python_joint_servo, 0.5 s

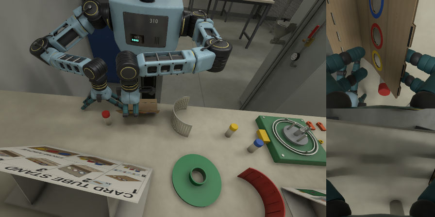R joints 47 51 -63 127 -116 101 151, 363 -173 0, 0 -4 -100, -10 99 -4, 112, tips 18 -95 113, 19 95 113, -19 95 113, -19 -94 113. L joints 91 13 -91 88 -85 90 81, 435 -22 88, -7 -1 -100, 99 9 -7, 40, tips 18 28 112, 19 -28 113, -19 -28 112, -19 28 112. Torso joints 669. Base. Camera 842 79 574, -66 4 -75, -3 100 8
right.servo_j([0.822, 0.890, -1.091, 2.214, -2.033, 1.756, 2.642])
right.gripper.move(0.112)
right.move_thumb(0.018, -0.095, 0.113)
right.move_index(0.019, 0.095, 0.113)
right.move_middle(-0.019, 0.095, 0.113)
right.move_ring(-0.019, -0.094, 0.113)
left.servo_j([1.588, 0.220, -1.588, 1.534, -1.485, 1.564, 1.408])
left.gripper.move(0.040)
left.move_thumb(0.018, 0.028, 0.112)
left.move_index(0.019, -0.028, 0.113)
left.move_middle(-0.019, -0.028, 0.112)
left.move_ring(-0.019, 0.028, 0.112)
torso.move(0.669)
base.move(0.000, 0.000, 0.000)

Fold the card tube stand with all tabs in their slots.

right.servo_j([0.828, 0.872, -1.110, 2.205, -2.054, 1.779, 2.651])
right.move_thumb(0.018, -0.094, 0.113)
right.move_index(0.019, 0.092, 0.114)
right.move_middle(-0.019, 0.094, 0.113)
right.move_ring(-0.019, -0.093, 0.113)
left.servo_j([1.649, 0.225, -1.562, 1.787, -1.495, 1.577, 1.658])
